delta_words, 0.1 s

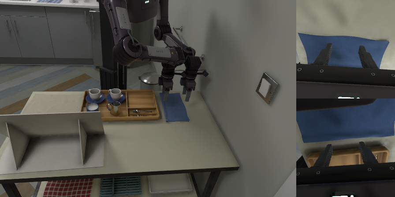R 142 681 988, 0 100 0, 9 0 -100, 60. L 263 682 998, 0 100 0, 8 0 -100, 60. Base. Camera 758, 4 58 81, 100 -7 0

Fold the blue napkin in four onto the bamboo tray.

R right 1 down 2 L down 2 tipaway 0 B500500500
